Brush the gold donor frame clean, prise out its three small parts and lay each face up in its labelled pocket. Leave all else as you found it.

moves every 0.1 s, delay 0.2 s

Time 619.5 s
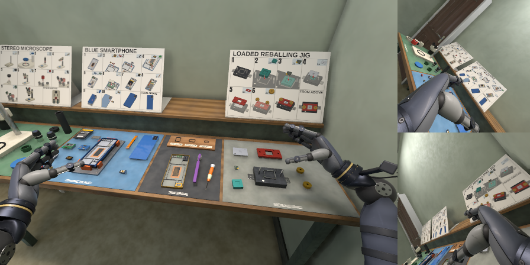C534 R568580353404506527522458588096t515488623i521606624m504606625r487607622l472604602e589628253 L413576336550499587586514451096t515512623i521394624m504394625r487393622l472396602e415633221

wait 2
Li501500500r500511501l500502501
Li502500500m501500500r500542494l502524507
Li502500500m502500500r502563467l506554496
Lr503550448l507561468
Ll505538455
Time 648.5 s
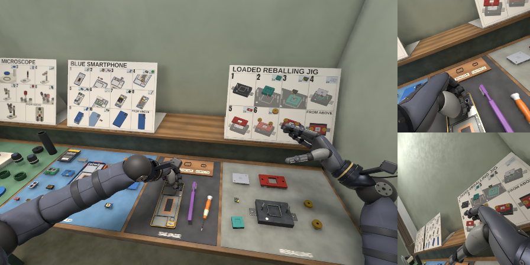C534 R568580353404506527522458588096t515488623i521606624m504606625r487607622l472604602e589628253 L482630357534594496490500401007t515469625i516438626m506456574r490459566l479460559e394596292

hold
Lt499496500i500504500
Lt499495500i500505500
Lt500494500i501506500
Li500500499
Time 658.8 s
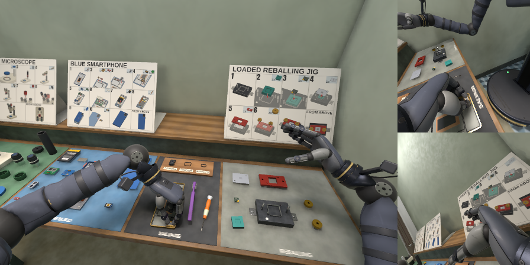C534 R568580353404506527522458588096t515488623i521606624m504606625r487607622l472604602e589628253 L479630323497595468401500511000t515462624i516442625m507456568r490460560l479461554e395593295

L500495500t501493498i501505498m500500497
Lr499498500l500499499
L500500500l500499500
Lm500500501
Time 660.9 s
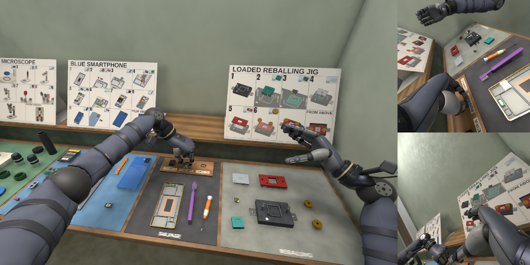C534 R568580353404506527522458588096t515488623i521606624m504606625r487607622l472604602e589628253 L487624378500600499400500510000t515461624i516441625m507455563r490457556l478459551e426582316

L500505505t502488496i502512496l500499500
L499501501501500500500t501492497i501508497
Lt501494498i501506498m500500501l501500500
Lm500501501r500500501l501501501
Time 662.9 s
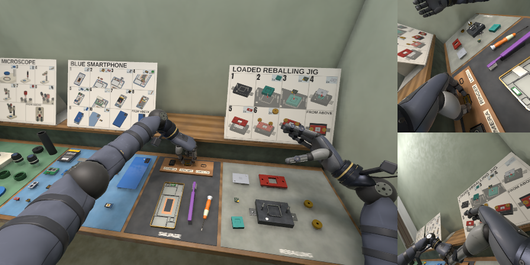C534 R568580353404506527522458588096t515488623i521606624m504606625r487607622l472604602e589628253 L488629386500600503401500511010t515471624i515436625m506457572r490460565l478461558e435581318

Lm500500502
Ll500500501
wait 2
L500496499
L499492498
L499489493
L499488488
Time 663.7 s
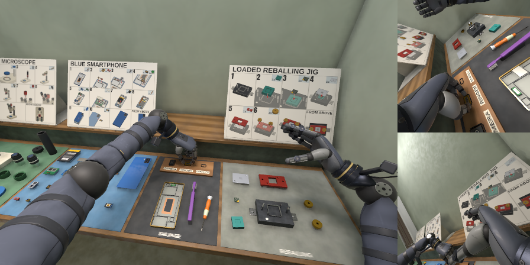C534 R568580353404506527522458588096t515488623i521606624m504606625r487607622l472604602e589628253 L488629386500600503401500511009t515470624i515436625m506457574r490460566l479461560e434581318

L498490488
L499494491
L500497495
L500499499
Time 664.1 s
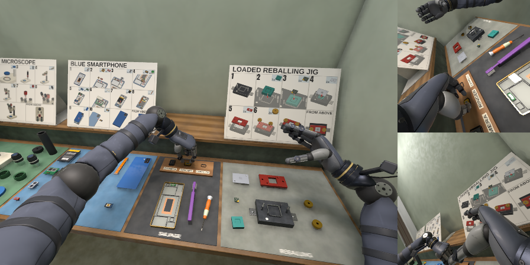C534 R568580353404506527522458588096t515488623i521606624m504606625r487607622l472604602e589628253 L488623382500600504401500511009t515470624i515436625m506457574r490460566l479461560e428582317

hold
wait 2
Lt500505501i499494502
Lt500517502i499481502
Lt500530501i499469500
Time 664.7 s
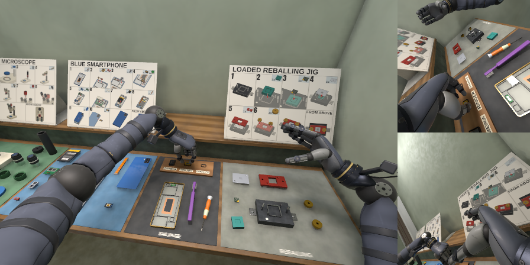C534 R568580353404506527522458588096t515488623i521606624m504606625r487607622l472604602e589628253 L488623381500600503401500511009t515470624i515436625m506457574r490460566l479461560e427582316

Lt500533498i500470497
Lt500526496i501478496
hold
Lt500506499
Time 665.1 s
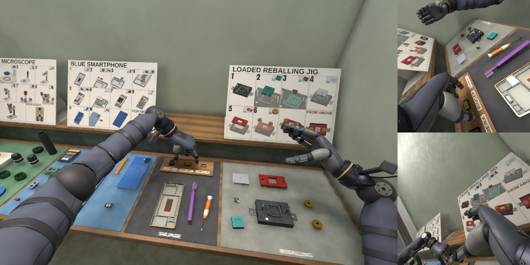C534 R568580353404506527522458588096t515488623i521606624m504606625r487607622l472604602e589628253 L488623381500600503401500511052t515498626i514406626m506457574r490460566l479461560e427582316

hold
hold
hold
hold
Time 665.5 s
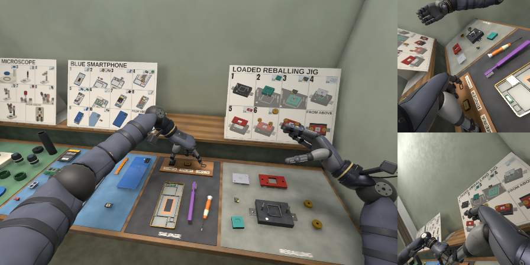C534 R568580353404506527522458588096t515488623i521606624m504606625r487607622l472604602e589628253 L488623381500600503401500511072t515512623i515395624m506457574r490460566l479461560e427582316

L497502494500501500500t500489501i500513502
L492504485t501484501i500518497
L486507473499501499500t500486499i500516495e468510487
L480510463498501499500t500490493i500513484
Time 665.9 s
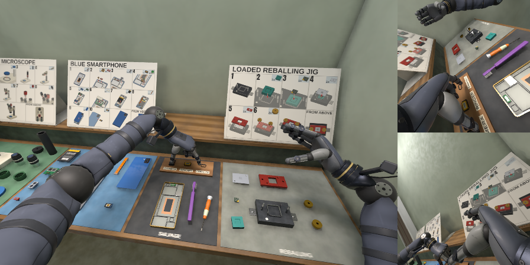C534 R568580353404506527522458588096t515488623i521606624m504606625r487607622l472604602e589628253 L487623379500600503401500511061t515506624i515403625m506457574r490460566l479461560e426583316

L477514460497501499500t500489486i501511486
L479516464497501499500t500490484i501510490
L488517478t501489489i501510497
L497516492t501488495i501511500
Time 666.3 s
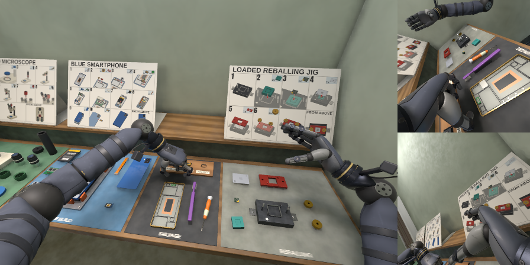C534 R568580353404506527522458588096t515488623i521606624m504606625r487607622l472604602e589628253 L478629363501600501401501513034t516488614i516423609m506457574r490460566l479461560e410588308

L500510499t501490498i500505500
Lt501491499i500505500
Lt500502499i500502499m500500499r500500499l500500499
Lt500504500i500502500m499500500l501500500
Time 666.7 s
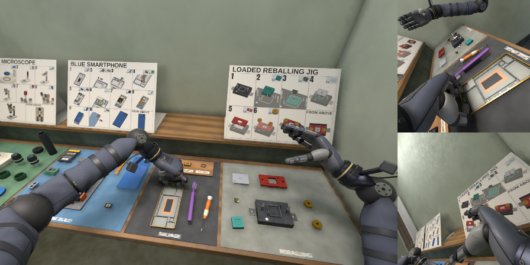C534 R568580353404506527522458588096t515488623i521606624m504606625r487607622l472604602e589628253 L476634359502600500401502513016t517475606i517433608m506457574r490460566l479461560e405592303

Lt500500501i500501500m499500500
Lm500500501
Lt500496500
Lt500499499i500502499m501500500
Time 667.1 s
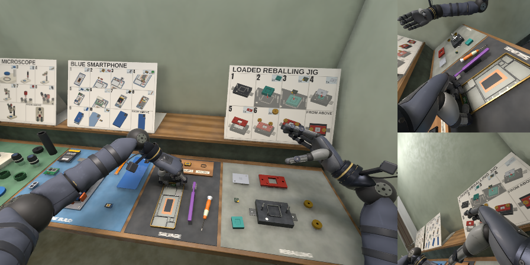C534 R568580353404506527522458588096t515488623i521606624m504606625r487607622l472604602e589628253 L476634359502600500401502513015t517475607i517435608m506457574r490460566l479461559e405592303

Lt501496498i501505498m500500498r500500498l500500498
Lt500500499i500501500m500499500r500500501l499500500
Lt500497499i500502499m500500499r500500499l500500499
L500501500t500499501i499498501m500500501r500500501l500500501
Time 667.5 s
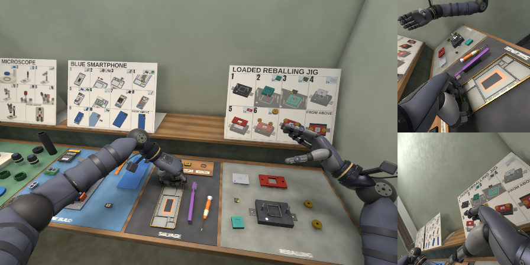C534 R568580353404506527522458588096t515488623i521606624m504606625r487607622l472604602e589628253 L476634359502600500401502513009t517472606i518438607m506457573r490460565l479461558e405592303

L499503500500499500500
L499505500500498500500
L499505500i500499500
L499504500
hold
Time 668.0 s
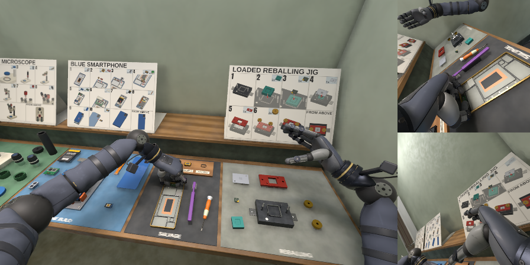C534 R568580353404506527522458588096t515488623i521606624m504606625r487607622l472604602e589628253 L476635359502600500401502512009t517470606i518436608m506457574r490460566l479461559e405592303

L500502500t500497500i500503500
Lt500495500i500505500
hold
Li500505500
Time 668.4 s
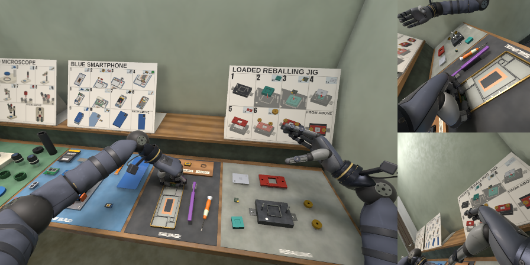C534 R568580353404506527522458588096t515488623i521606624m504606625r487607622l472604602e589628253 L476636360502600500401502511007t517469606i518437608m506457574r490460566l479461559e405593303

Lt500503500i500501500
Lt501500499i501502499m500500499r500500499
Lt501497498i501504498m500500497r500500497l501500497
hold
Lt500496498i500505498m500500497r500500497
L499498500m500500497r500500497l501500497
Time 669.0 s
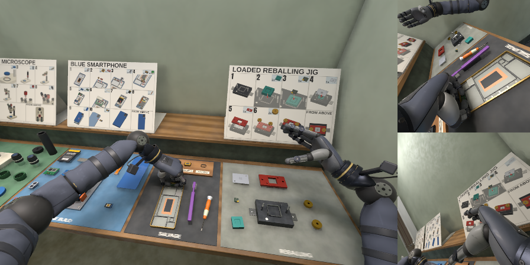C534 R568580353404506527522458588096t515488623i521606624m504606625r487607622l472604602e589628253 L476636360502600500401502511004t518467606i519440608m506457573r490460565l479461559e405593303

L500495500m500500497
L501492500m500500497r500500497
L501492499m500500497r500499497l500500498
L500495499
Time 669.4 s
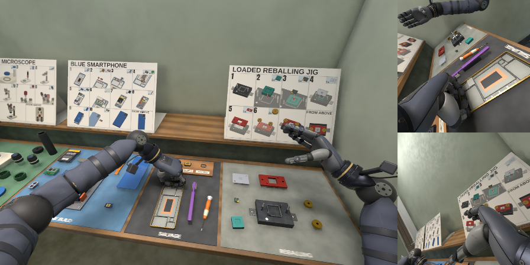C534 R568580353404506527522458588096t515488623i521606624m504606625r487607622l472604602e589628253 L476635359502600500401502511004t518467606i518440608m506457569r490460561l479461555e405592303

Lm500500497r500499498l500499498
L500499500
Lt500496498m500499498r499499498l500499499
hold
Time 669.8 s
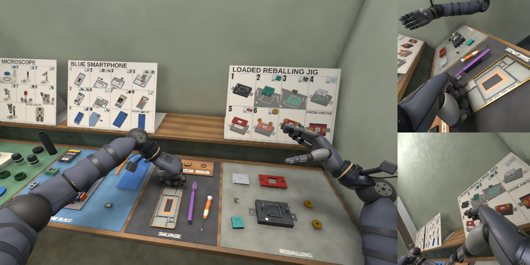C534 R568580353404506527522458588096t515488623i521606624m504606625r487607622l472604602e589628253 L476633359502600500401502511004t518467606i518440608m507457566r490459558l479461553e405592303

hold
L503497503m500499499r500498499l500499499
L507494507
L515491513
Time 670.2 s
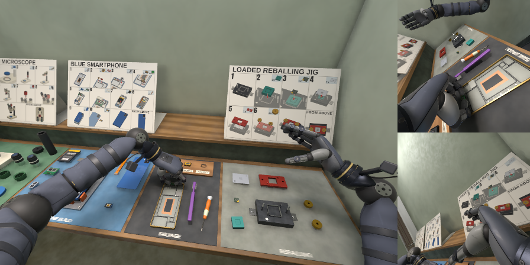C534 R568580353404506527522458588096t515488623i521606624m504606625r487607622l472604602e589628253 L476633359502600500401502511004t518467606i518440608m506456564r490459556l479460552e405592303

L523490518501501500500
L529493524503501500500
L533498527504501500500
L534502527504501499500
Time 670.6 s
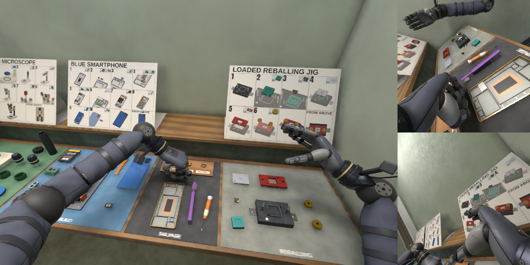C534 R568580353404506527522458588096t515488623i521606624m504606625r487607622l472604602e589628253 L483629365502600500401502512005t518467606i518440608m506455563r490457556l478459551e412590308

L533503527504501499500
L530504525504501500500
L525505522504501500500
L516507515
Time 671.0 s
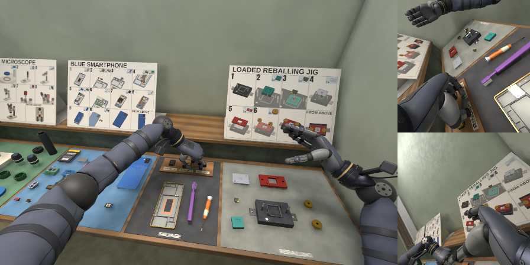C534 R568580353404506527522458588096t515488623i521606624m504606625r487607622l472604602e589628253 L497629377503600505401502514005t518467606i518440608m506455563r490457556l478459551e430587315

L508507508
L503504503
hold
L500500500
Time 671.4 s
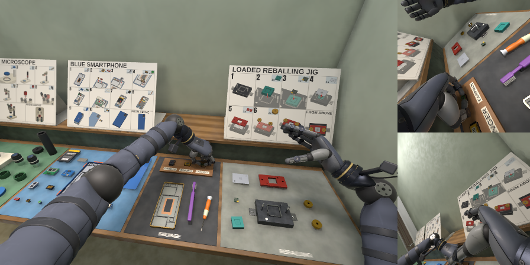C534 R568580353404506527522458588096t515488623i521606624m504606625r487607622l472604602e589628253 L505632384503600508401502515005t518467606i518440608m506455563r490457556l478459551e443584318

hold
hold
L501501500500501500500
L501502499500502500500
L502502499500502500500
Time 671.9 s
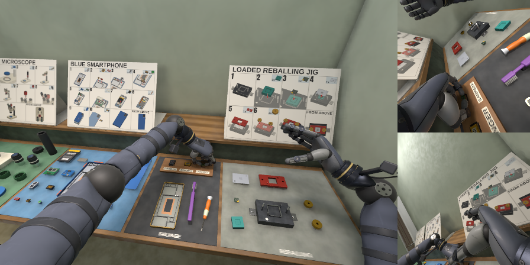C534 R568580353404506527522458588096t515488623i521606624m504606625r487607622l472604602e589628253 L505633384503600508401502515005t518467606i518440608m506455563r490457556l478459551e444584318

L501503500
hold
L500501500t500497498i501504498
Lt500499499i500501499
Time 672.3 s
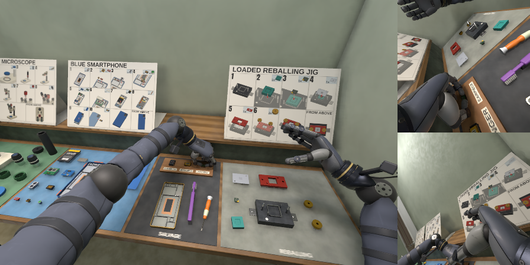C534 R568580353404506527522458588096t515488623i521606624m504606625r487607622l472604602e589628253 L506634384503600508401502517005t518467606i518440608m506455563r490457556l478459551e446583318

Lt500501500i500499500
Lt500503501i500498500
L500500500t500504500i500496500
Lt500505501i499495500
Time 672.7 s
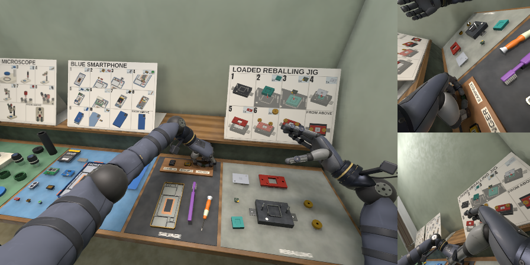C534 R568580353404506527522458588096t515488623i521606624m504606625r487607622l472604602e589628253 L506634384503600508401502517005t518467606i518440607m506455563r490457556l478459551e446584318

hold
Lt500502500
Lm500501502r500501501l500501501
Lt500499499m500501505r500501502l501502503
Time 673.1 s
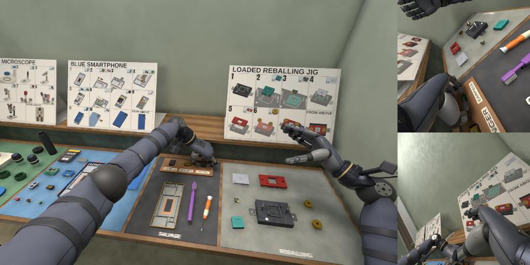C534 R568580353404506527522458588096t515488623i521606624m504606625r487607622l472604602e589628253 L506634384503600508401502517013t518472607i517435608m506455563r490457556l478459551e446584318

Lt500499500m500502507r500502506l501502505
Lm500501507r500501504
Lm500500506r500501507
L500499500l500499503
L500494498r500501503
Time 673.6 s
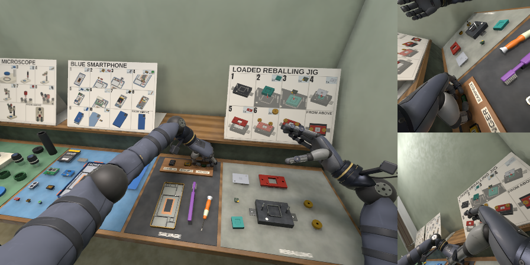C534 R568580353404506527522458588096t515488623i521606624m504606625r487607622l472604602e589628253 L506634384503600508401502517011t518472606i517435608m506457570r490459561l479461555e446584318

L499488494t499504500i499496500m500500501r500500502l500500503
L493484485501499499500t498512502i498487500r500500501e467505497
L489481475502498498500t497515508i498480512
L482482468502495497500t498518515i498477518
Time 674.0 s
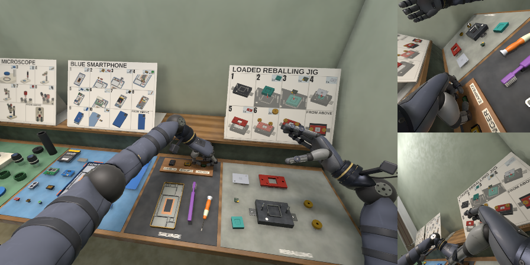C534 R568580353404506527522458588096t515488623i521606624m504606625r487607622l472604602e589628253 L506631383503600508401502517012t518472606i517434608m506457574r490460565l479460558e443584318

L475483465503492496500t500525515i500478514
L470484463504491495500t501524508i500485504
L468484463505491495500t501515501i501490498
L467483463505491494500t499507498
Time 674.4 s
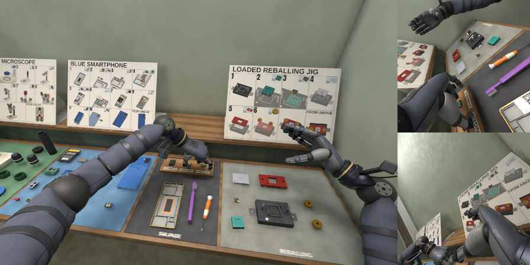C534 R568580353404506527522458588096t515488623i521606624m504606625r487607622l472604602e589628253 L498623370506599513401505509050t515495622i515405625m506457574r490460566l478461559e420588312

L468481463505490494500t499503499e447494464
L468480463504490495500e450487462
L467480462504491495500
L469481462505491495500
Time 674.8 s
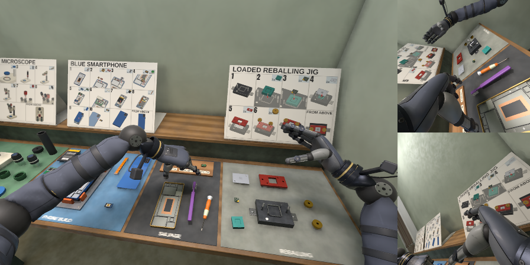C534 R568580353404506527522458588096t515488623i521606624m504606625r487607622l472604602e589628253 L486616356511597522401512498070t516511623i515395624m506457574r490460566l479461559e395589297

L472483463505491495500
L478487470503493496500
L485491480502496497500
L492495490
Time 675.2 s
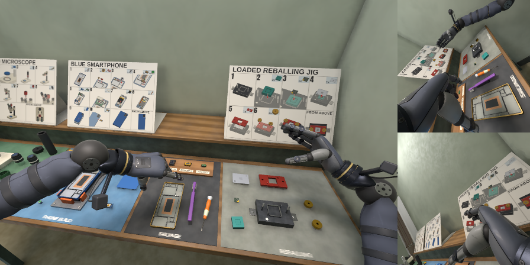C534 R568580353404506527522458588096t515488623i521606624m504606625r487607622l472604602e589628253 L471607338515593533404521483072t515512623i516395623m506457574r490460566l479461559e375580277

L497498497500499500500
hold
hold
hold
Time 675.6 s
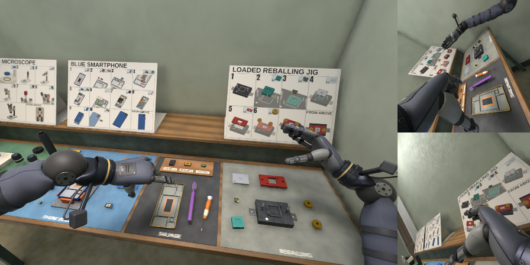C534 R568580353404506527522458588096t515488623i521606624m504606625r487607622l472604602e589628253 L466604332516592535405524479072t515512623i516395623m506457574r490460566l479461559e370574269

hold
hold
hold
hold
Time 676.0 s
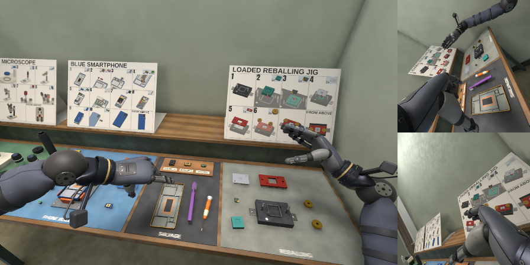C534 R568580353404506527522458588096t515488623i521606624m504606625r487607622l472604602e589628253 L466604332516592535405524479072t515512623i516395623m506457574r490460566l479461559e370574269

hold
hold
hold
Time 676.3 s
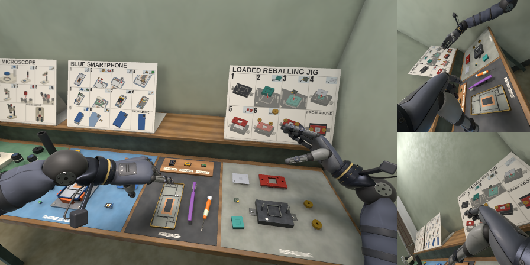C534 R568580353404506527522458588096t515488623i521606624m504606625r487607622l472604602e589628253 L466604332516592535405524479072t515512623i516395623m506457574r490460566l479461559e370574269

hold
hold
hold
hold
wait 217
done
